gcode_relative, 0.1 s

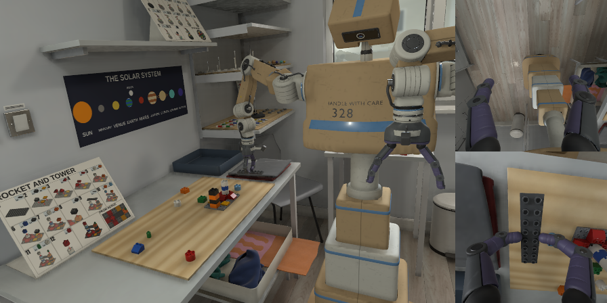R -73 -514 77, 0 0 -100, 100 7 0, 25, tips 0 -22 130, 0 20 130. L 390 120 280, 0 0 -100, 0 -100 0, 126, tips 0 75 146, 0 -74 147. Base. Camera 1194 103 591, -83 -48 -27, -47 88 -10

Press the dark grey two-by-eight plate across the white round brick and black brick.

T1 G91 G1 X12.3 Y-2.2 Z10.5 A0.0 B0.1 C6.8 S10.6
T2 G91 G1 X0.2 Y0.4 Z-0.1
